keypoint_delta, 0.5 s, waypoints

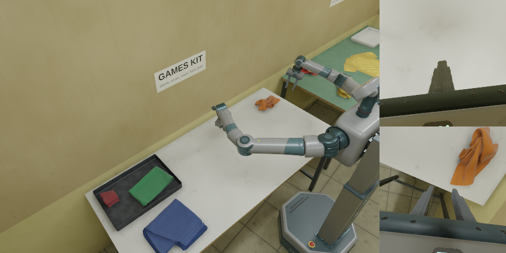R 752 1459 1917, -12 99 3, -82 -11 57, 48. L 171 1468 1466, 14 96 23, 64 -26 72, 0. Base. Camera 1625, -4 70 72, 100 6 0

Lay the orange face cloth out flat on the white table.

R436530550526498517505506473 L499500500504499502498502496 B500500500
